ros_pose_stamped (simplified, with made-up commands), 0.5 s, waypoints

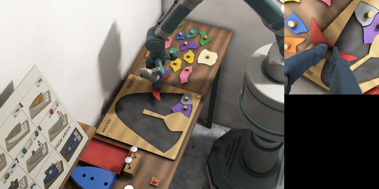R 494 202 55, -4 4 -100, -50 87 5, 13. Camera 76 1197 1336, 28 -56 -78, -92 -39 -5
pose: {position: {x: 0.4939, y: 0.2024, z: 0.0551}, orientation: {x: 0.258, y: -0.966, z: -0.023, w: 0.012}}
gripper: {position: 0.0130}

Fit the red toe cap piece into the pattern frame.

pose: {position: {x: 0.5685, y: 0.2901, z: 0.0569}, orientation: {x: 0.257, y: -0.966, z: -0.026, w: 0.009}}
gripper: {position: 0.0098}
